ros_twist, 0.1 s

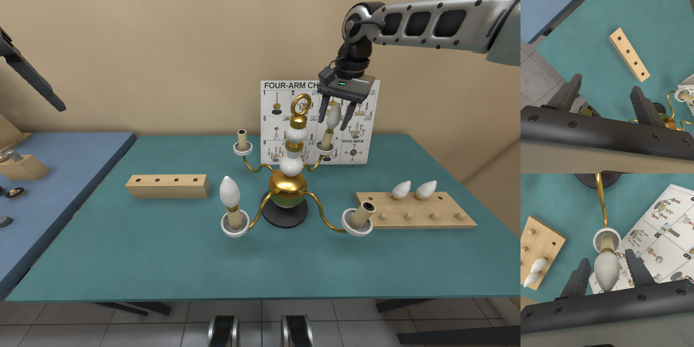R 565 -203 228, 0 -1 -100, 63 78 0, 54. L 365 353 356, 20 8 -98, 64 -77 7, 76. Base. Head 0 46. Camera 121 0 477, 70 0 -72, 0 -100 0

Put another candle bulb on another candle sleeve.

right_twist: {linear: {x: 0.000, y: 0.000, z: 0.000}, angular: {x: 0.00, y: 0.00, z: 0.00}}
right_gripper: {position: 0.054}
left_twist: {linear: {x: 0.000, y: 0.000, z: 0.000}, angular: {x: 0.00, y: 0.00, z: 0.00}}
left_gripper: {position: 0.076}
cmd_vel: {linear: {x: 0.000, y: 0.000}, angular: {z: 0.00}}
head: {pan: 0.00, tilt: 0.00}
